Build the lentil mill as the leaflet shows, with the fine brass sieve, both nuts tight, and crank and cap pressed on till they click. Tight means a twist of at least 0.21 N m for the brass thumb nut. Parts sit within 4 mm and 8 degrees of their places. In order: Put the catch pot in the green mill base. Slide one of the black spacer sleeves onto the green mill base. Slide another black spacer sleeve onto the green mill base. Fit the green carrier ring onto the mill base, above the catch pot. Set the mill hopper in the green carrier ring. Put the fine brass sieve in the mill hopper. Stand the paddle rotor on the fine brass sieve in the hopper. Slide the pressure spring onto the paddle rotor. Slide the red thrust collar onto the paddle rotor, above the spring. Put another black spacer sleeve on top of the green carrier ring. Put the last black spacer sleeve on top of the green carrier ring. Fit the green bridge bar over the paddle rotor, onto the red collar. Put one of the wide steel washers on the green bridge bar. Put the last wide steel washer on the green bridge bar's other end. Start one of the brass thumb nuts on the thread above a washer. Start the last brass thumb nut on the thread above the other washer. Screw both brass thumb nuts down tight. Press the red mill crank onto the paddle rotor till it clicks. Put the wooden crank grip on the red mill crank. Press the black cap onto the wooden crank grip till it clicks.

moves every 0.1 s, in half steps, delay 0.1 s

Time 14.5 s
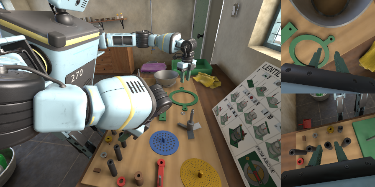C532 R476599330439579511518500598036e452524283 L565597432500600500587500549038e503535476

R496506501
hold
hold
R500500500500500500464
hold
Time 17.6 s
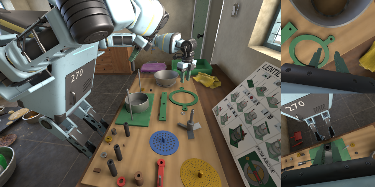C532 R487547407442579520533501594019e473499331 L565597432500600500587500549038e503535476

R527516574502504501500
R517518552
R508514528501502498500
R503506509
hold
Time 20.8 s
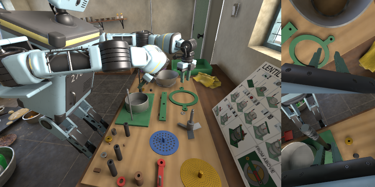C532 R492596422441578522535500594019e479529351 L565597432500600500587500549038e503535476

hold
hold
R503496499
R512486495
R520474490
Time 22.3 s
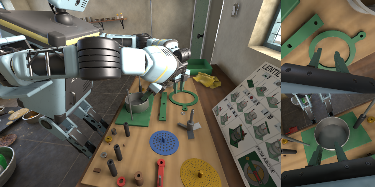C532 R499591381442578522536500593036e476523323 L549605410500600500587500549038e502539472

R473502416 L462524448
R465504407 L476514465
R460504403 L487506483
R459506405e454486426
R461504414
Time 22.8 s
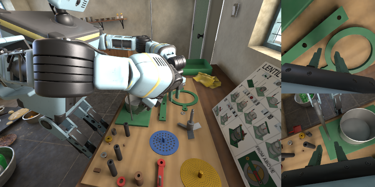C532 R490592357442578522536500593036e467520303 L541609400500600500587500549038e502541465

R467504426 L502500501
R475504446
R486502464
R495500484
R497500495
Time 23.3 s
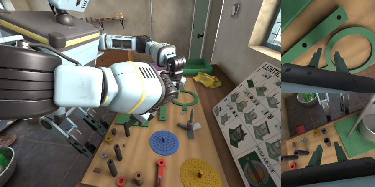C532 R484593342442578522536500593036e458518290 L541609400500600500587500549038e502541465

hold
hold
R492510504
R486520506501500498500 L500502500
R480528508 L499512502
R478530510 L497520501501502498500
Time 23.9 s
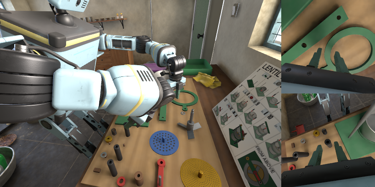C532 R482595343442579522535500594036e457519289 L541610400500600500587500549038e502541465

R480526508 L497524501
R487518506 L500518500
R495508503 L500510500
R497502501 L500504500
hold
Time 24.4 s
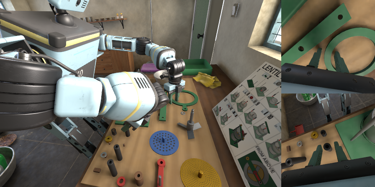C532 R478600344442579522535500594036e457521288 L541614401500600500587500549038e502543465

R500500500500500500464 L500500500500500500462
hold
hold
hold
R500496500 L500496500
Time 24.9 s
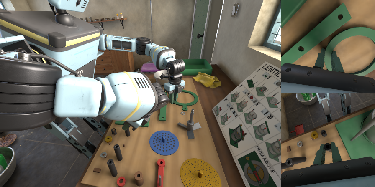C532 R478600344442579522535500594018e457521288 L541614401500600500587500549019e502543465

R500480500 L500482500
R498460499 L499460502
R498434499e489458496 L499440502
R498416499e485452495 L495428503
R499404497 L477418501
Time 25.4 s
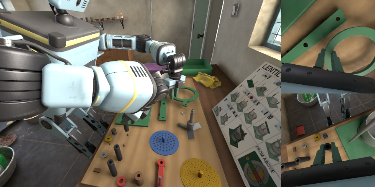C532 R478590344443579522535500593018e455517287 L541605401500600500587500549019e502540467

R498400499 L459416504
R499398504 L443418507
R501400511 L432422508
R505404525e498454518 L428426508
R509412537e507452530 L425430510
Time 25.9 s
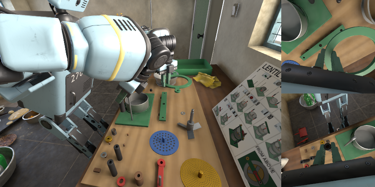C532 R478563346443579522536500593018e450505286 L527584402501600500587500549019e503529475

R510426541 L424430509
R507440538 L422432508
R505464531500500500500 L424440507
R504486527 L436450504
R507504536 L453462504
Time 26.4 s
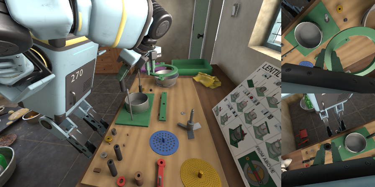C532 R480547355442579522535500594018e452496293 L507567405501600500587500549019e502519481

R508514547 L468476502
R509516545 L484488503
R509512532
R503506516 L500498500
R501502504
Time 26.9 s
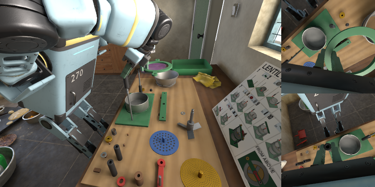C532 R482550365442579521535500594018e458496300 L502562405500600500587500549019e501516482

hold
R500500500 L500498500501498498500
hold
hold
hold
R500504500
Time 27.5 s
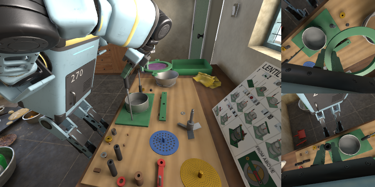C532 R482550365442579522535500594018e458496300 L502562405500600500587500549019e501516482

R500508500499500502500
R498512499
R500512500
R500512500
R500510500
